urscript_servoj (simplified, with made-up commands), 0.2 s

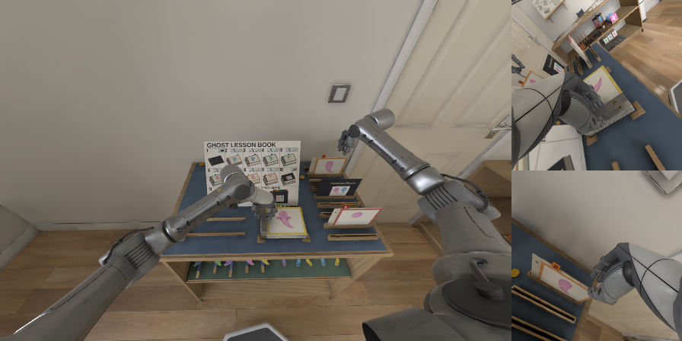R joints 37 60 -21 77 52 -66 21, 730 -585 977, -1 0 -100, 98 -18 -1, 18, tips 16 34 134, 25 68 136, 6 68 136, -11 69 132. L joints 46 13 -52 98 65 -76 -27, 517 -132 863, 0 0 -100, 19 98 0, 17, tips 16 -34 134, 26 -67 135, 7 -67 135, -11 -47 60. Torso joints 759. Base. Head -12 41. Camera 138 -20 1464, 73 -15 -67, -20 -98 0
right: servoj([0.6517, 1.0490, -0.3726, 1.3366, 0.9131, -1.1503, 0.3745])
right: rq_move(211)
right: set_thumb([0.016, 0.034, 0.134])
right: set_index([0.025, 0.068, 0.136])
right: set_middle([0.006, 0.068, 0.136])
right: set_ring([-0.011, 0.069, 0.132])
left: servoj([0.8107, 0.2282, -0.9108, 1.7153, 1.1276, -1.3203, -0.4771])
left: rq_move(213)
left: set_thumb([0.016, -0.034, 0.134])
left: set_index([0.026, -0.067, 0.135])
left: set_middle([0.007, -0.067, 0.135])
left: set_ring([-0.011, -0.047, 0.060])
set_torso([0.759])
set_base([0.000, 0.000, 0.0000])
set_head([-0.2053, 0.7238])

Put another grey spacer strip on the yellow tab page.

right: set_thumb([0.015, 0.034, 0.134])
right: set_index([0.024, 0.067, 0.135])
left: servoj([0.8075, 0.2264, -0.9146, 1.7034, 1.1256, -1.3119, -0.4873])
left: rq_move(249)
left: set_thumb([0.014, -0.043, 0.132])
left: set_index([0.024, -0.062, 0.134])
left: set_middle([0.006, -0.062, 0.133])
set_base([0.000, 0.000, 0.0004])
